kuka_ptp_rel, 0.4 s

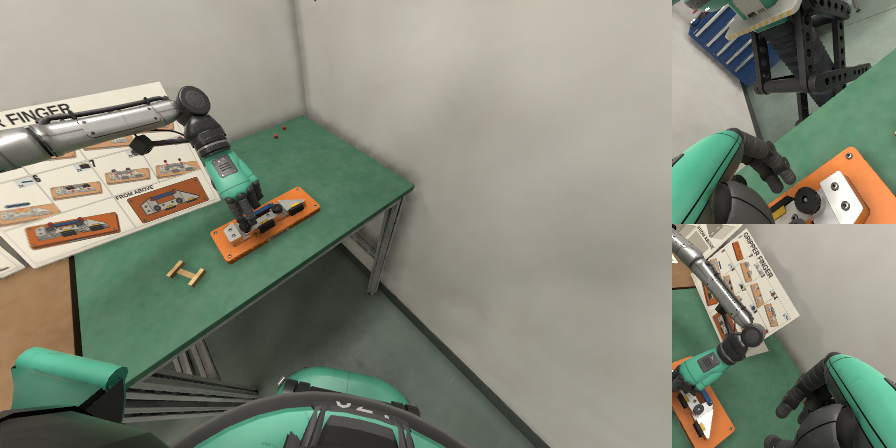R joints 123 2 -76 51 -65 83 163, 494 122 429, 0 0 -100, 26 97 0, 8, tips 15 31 125, 15 63 125, 6 43 74, -10 40 66, -21 39 59. L joints 96 64 -98 91 125 -92 -107, 414 284 78, 0 0 -100, 67 74 0, 31, tips 15 -24 124, 23 -70 125, 6 -69 125, -10 -40 66, -22 -39 59. Torso joints 256. Base. Camera 123 14 454, 62 12 -78, 17 -99 -2

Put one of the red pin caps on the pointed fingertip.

R: PTP_REL {A1 0.19, A2 0.76, A3 0.09, A4 1.64, A5 -0.03, A6 -0.23, A7 0.90}
R: GRIP(7.1)
L: PTP_REL {A1 0.20, A2 0.68, A3 0.07, A4 1.09, A5 -0.10, A6 0.18, A7 0.38}
L: GRIP(30.7)
SET_base({forward 47.7, left 5.3, turn_left -2.26})
